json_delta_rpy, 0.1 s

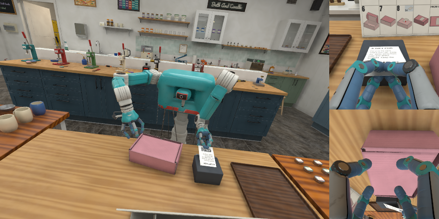R 602 -174 947, 7 34 -94, -69 69 20, 54, tips 0 -34 123, 33 0 123, 0 33 123, -33 0 123. L 519 192 904, 95 19 -25, 31 -66 68, 0, tips 0 7 120, 7 0 120, 0 -7 120, -6 0 119. Base. Camera 1190 99 1387, -89 -20 -41, -26 96 9

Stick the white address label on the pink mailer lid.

{"right": {"grip": 0.42}, "left": {"position": {"x": -2.0, "y": -0.1, "z": 2.8}, "rotation": {"roll": 0.2, "pitch": -0.2, "yaw": 0.0}}}
